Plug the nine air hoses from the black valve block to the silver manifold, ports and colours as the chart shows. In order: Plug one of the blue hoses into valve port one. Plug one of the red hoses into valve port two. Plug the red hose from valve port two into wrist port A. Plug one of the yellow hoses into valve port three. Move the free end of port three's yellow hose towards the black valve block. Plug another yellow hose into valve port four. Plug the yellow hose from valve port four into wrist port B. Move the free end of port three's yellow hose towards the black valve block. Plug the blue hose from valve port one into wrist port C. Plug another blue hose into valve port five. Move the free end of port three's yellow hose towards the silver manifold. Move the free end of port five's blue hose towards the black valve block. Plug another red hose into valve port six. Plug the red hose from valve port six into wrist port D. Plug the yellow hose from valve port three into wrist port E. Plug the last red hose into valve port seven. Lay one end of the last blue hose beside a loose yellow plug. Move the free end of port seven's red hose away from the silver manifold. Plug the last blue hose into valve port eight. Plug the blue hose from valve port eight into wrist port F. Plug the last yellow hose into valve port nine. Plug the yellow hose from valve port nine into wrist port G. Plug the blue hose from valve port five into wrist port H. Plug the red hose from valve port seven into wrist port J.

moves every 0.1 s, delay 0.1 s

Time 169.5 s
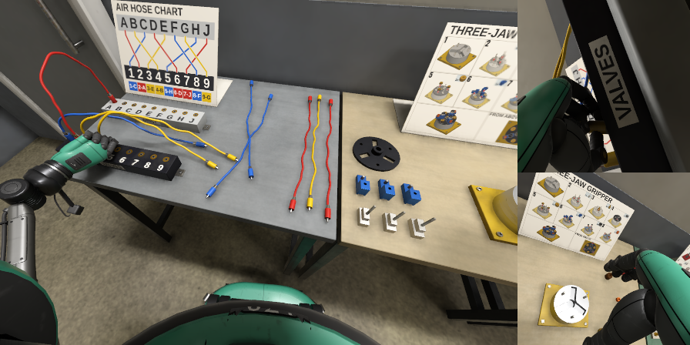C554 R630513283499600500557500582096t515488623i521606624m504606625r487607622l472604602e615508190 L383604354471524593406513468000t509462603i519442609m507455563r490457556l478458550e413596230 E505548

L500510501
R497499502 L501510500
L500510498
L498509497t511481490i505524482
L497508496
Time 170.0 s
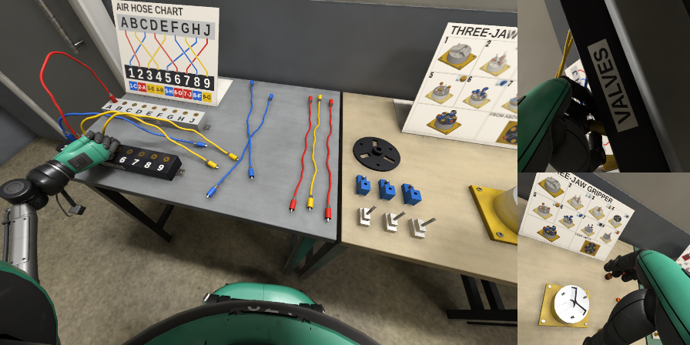C554 R630513283499600500557500582096t515488623i521606624m504606625r487607622l472604602e615507189 L384605354471524593406513468000t507461603i519443609m507455563r490457556l478458550e413596230 E505548

L495508496
L494508497
L493507498
L496507500
L498506502
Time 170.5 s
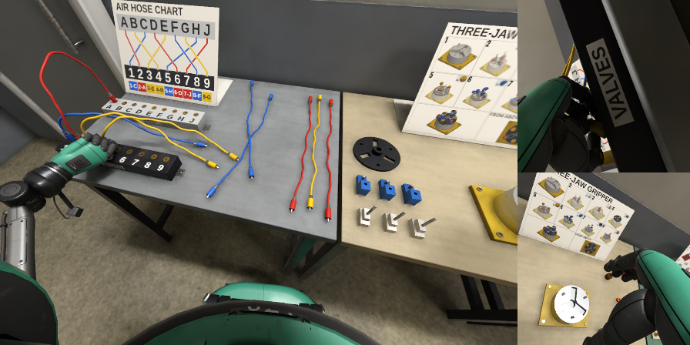C554 R630513283500600500557500582096t515488623i521606624m504606625r487607622l472604602e615507189 L383605353471524593406513468000t505461602i519445609m507455563r490457556l478458550e413596229 E505548

L500506502
hold
hold
hold
Lt515480490
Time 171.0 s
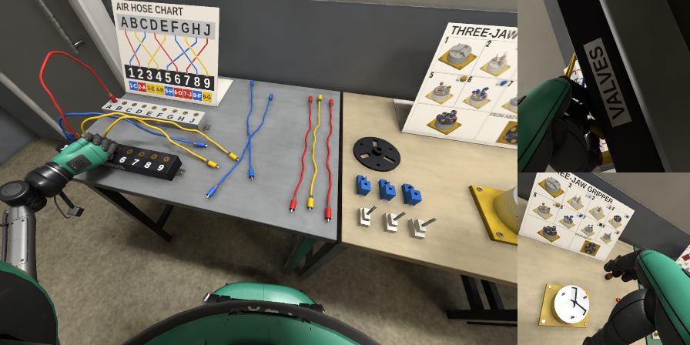C554 R630513283500600500557500582096t515488623i521606624m504606625r487607622l472604602e615507189 L383606353471524593406512468000t504461602i519446608m507455563r490457556l478458550e414596230 E505548

hold
L499504501
hold
L501502501
L503499501
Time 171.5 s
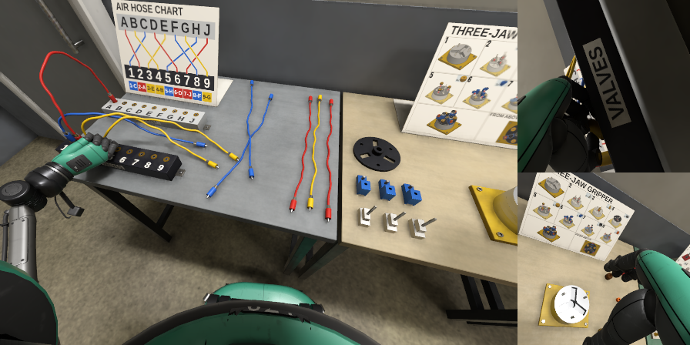C555 R630513283500600500557500582096t515488623i521606624m504606625r487607622l472604602e615507189 L383606353471524593406513467000t504461602i519446608m507455563r490457556l478458550e414596230 E505548

L503497501
L502495500
Lt515482492i504519486r500500499
Lt515486494i503516488m500500499
Lt514486495i503516489
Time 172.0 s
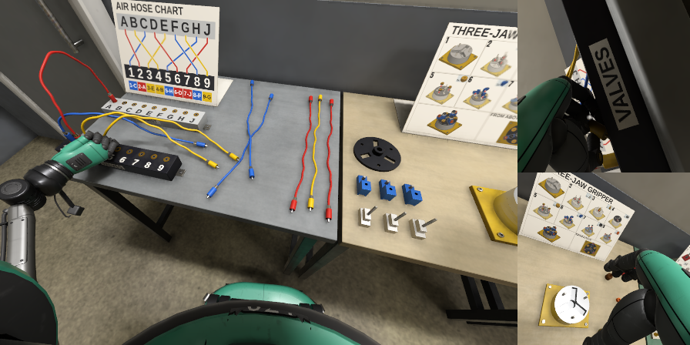C555 R630513283500600500557500582096t515488623i521606624m504606625r487607622l472604602e616507189 L384604353471524593406513468000t506463604i519446609m507455562r490457555l478458550e414596229 E505548

Lt513489497i502512492
hold
Lt511487494i502513491
Lt511483492i503516489m500500501
Lt511481490i503518487
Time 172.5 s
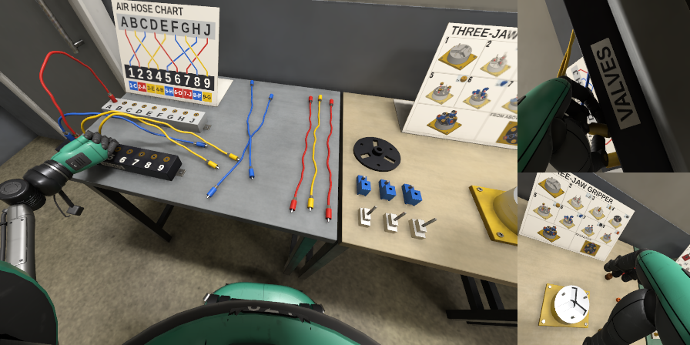C555 R630513283500600500557500582096t515488623i521606624m504606625r487607622l472604602e616507189 L384604353471524593406513468000t509465606i520445609m507455562r490457555l478458550e414596229 E505548

Lt511479488i504520485
Lt512477486i505521483
Lt512475484i505523481
hold
hold
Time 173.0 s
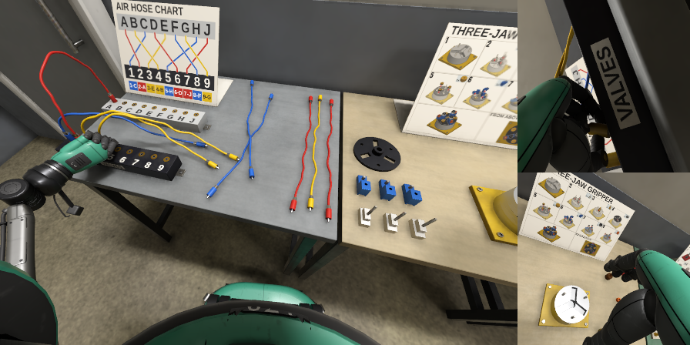C555 R630513283500600500557500582096t515488623i521606624m504606625r487607622l472604602e616507189 L384604353471524593406513468000t508464605i519445609m507455563r490457555l478458550e414596229 E505548

L501494500499500500500t512476485
L500487500497500501500
L500482499493499502500t512478487i504521483
L501482499489499503500t511482490i503518487m500500499e471482492
L502483498486500503500t511486494i503514491m500499498r499499499l500499499e467478493
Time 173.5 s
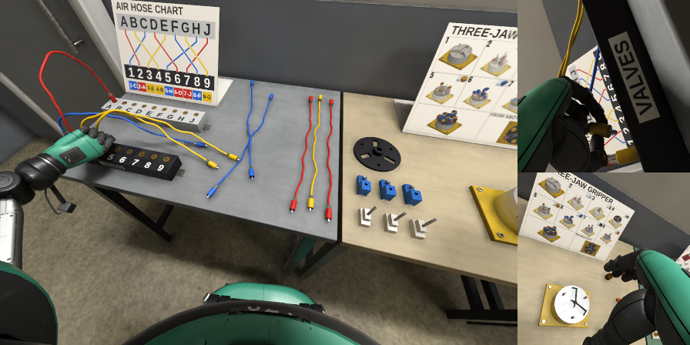C555 R630513283500600500557500582096t515488623i521606624m504606625r487607622l472604602e616507189 L385599353470532590406507466000t508464605i519445609m507455563r490457555l478458550e407592227 E505548

L501486498486500503500t510488495i502512492m500500499
L500492499491500502500i502513492l500500501
L500497500r500500501
Lt507485493i503515490m500500501
L500499500500500500500t506486494i502514491
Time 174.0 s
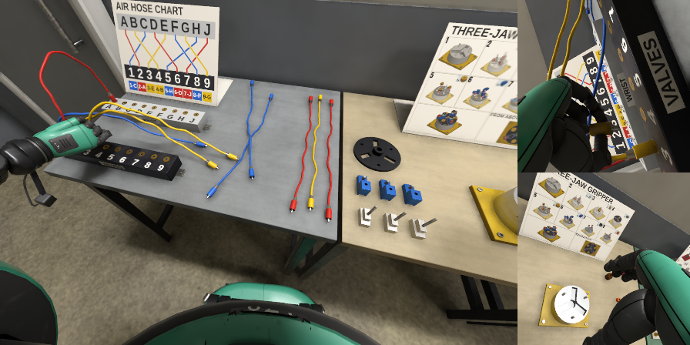C555 R630513283500600500557500582096t515488623i521606624m504606625r487607622l472604602e616507189 L385596352469542585406500466001t512465606i519444610m507455562r490456556l478458551e399586226 E505548

hold
hold
hold
hold
hold
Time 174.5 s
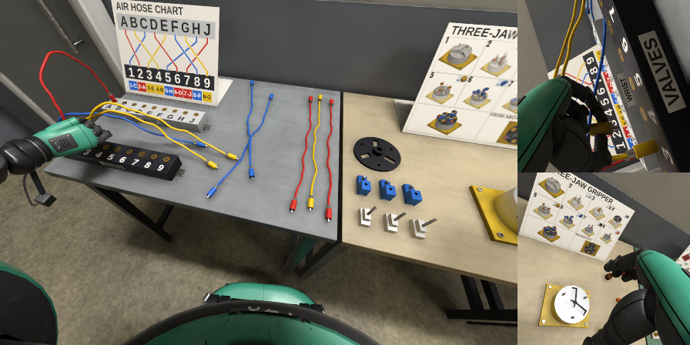C555 R630513283500600500557500582096t515488623i521606624m504606625r487607622l472604602e616507189 L385595352469542585406500466001t512465606i520444610m507455562r490456556l478458551e399586226 E505548

hold
hold
hold
Lt505486493r500501500
hold
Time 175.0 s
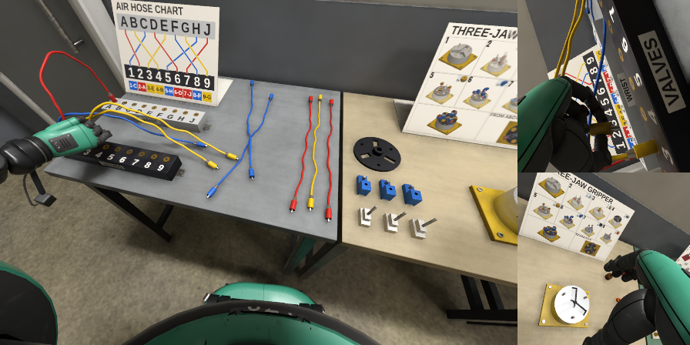C555 R630513283500600500557500582096t515488623i521606624m504606625r487607622l472604602e616507189 L385595352469542585406500466001t511465606i520444610m507455562r490457556l478458551e399586226 E505548

hold
hold
hold
hold
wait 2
Lt504488495i501513492
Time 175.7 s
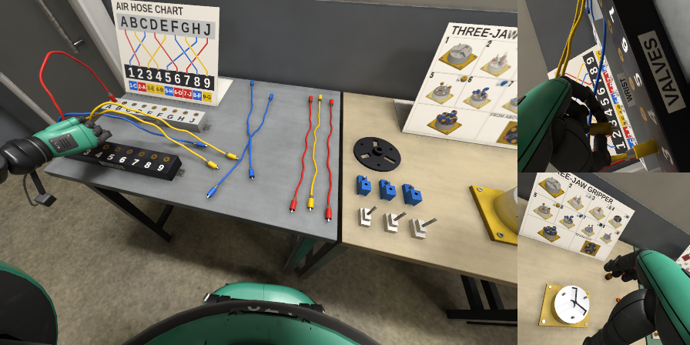C555 R630513283500600500557500582096t515488623i521606624m504606625r487607622l472604602e616507189 L385595352469542585406500466001t511465606i520444610m507455562r490457556l478458551e399586226 E505548

Lt504490495i501512493
Lt504491496i500510494
Lt505492497i499509495
hold
Lt505493497
